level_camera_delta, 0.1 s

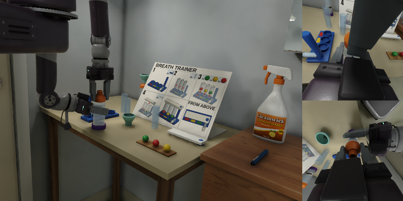R -191 213 914, 0 100 0, -80 0 -60, 46. L -183 268 922, 74 30 60, 63 -1 -77, 50. Base. Camera 344, 2 23 97, 100 -7 0

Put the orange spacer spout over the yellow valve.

R500501500500546500515 L499501499501500500490 B500500500
